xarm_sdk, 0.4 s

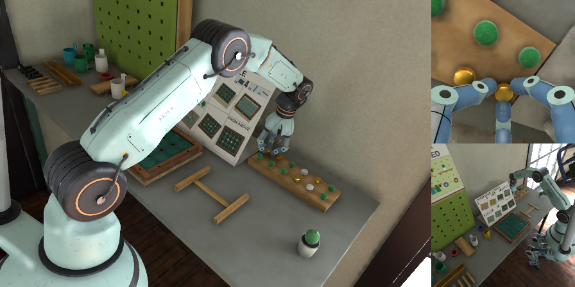R 554 -182 46, 0 11 -99, 22 97 11, 20, tips 0 -17 147, 15 9 146, -16 10 146. Base. Camera -320 -393 678, 73 35 -59, 50 -86 12
arm.set_servo_cartesian([553.7, -181.9, 45.9, 173.9, -1.1, 167.5])
arm.set_gripper_position(118)
arm.move_thumb(0.0, -17.2, 146.6)
arm.move_index(15.4, 9.0, 146.4)
arm.move_middle(-16.1, 9.5, 146.3)
base.move(0.0, 0.0, 0.0)

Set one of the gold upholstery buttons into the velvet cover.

arm.set_servo_cartesian([553.7, -181.9, 52.2, 173.9, -1.1, 167.5])
arm.set_gripper_position(14)
arm.move_thumb(0.0, -11.3, 145.1)
arm.move_index(8.6, 4.7, 143.9)
arm.move_middle(-9.3, 5.7, 143.9)
base.move(-0.1, 0.0, 0.0)
